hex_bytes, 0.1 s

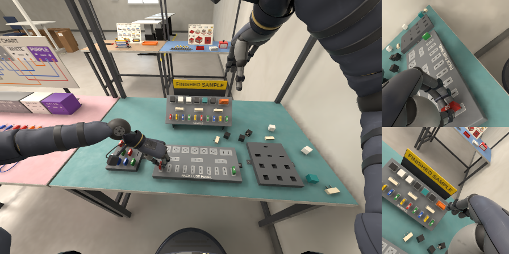R 124 155 362, 0 100 0, 0 0 100, 96, tips 15 -12 123, 21 106 124, 4 106 125, -13 107 122, -28 104 102. L -131 497 273, 3 100 0, -100 3 7, 4, tips 14 -37 124, 24 -57 125, 6 -56 126, -10 -43 55, -22 -42 51. Base. Head 0 45. Camera 555, 0 71 71, 100 0 0

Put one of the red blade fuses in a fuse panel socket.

800800800800800800000800800800800800800800800800800800800800800800800800800800800800FFF800800800800800800800800800800800800800800800800800800800800
